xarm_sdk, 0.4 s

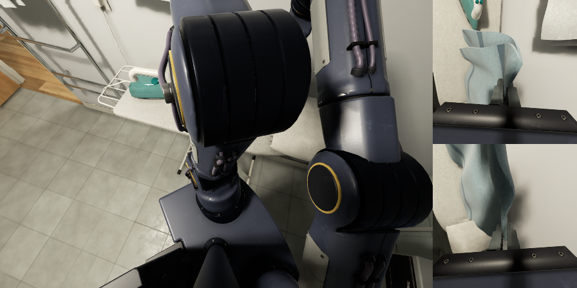R 380 378 1302, 36 43 -83, 59 59 56, 7. L 215 545 1300, 35 42 -84, 60 59 55, 6. Camera 0 57 1584, 20 39 -90, 89 -46 0
right.set_servo_cartesian([379.9, 378.1, 1302.3, 146.1, -2.4, 136.5])
right.set_gripper_position(56)
left.set_servo_cartesian([215.2, 545.3, 1300.3, 146.8, -2.6, 136.3])
left.set_gripper_position(44)

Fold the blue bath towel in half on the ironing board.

right.set_servo_cartesian([363.7, 369.5, 1270.0, 151.6, -2.6, 136.5])
right.set_gripper_position(46)
left.set_servo_cartesian([198.5, 536.5, 1268.2, 151.7, -2.5, 136.5])
left.set_gripper_position(20)
